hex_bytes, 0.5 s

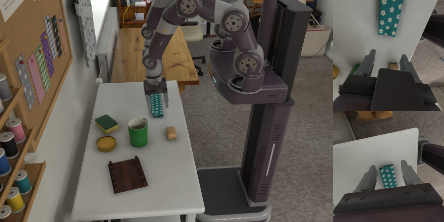R -67 741 1475, 12 99 1, 99 -12 8, 62. L -42 742 1150, 10 99 1, 99 -10 7, 65. Base. Camera 833, 0 56 83, 100 1 0

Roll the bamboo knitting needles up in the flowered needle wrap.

83185D6BC94280280600D7C78596BB93E801819003800800800
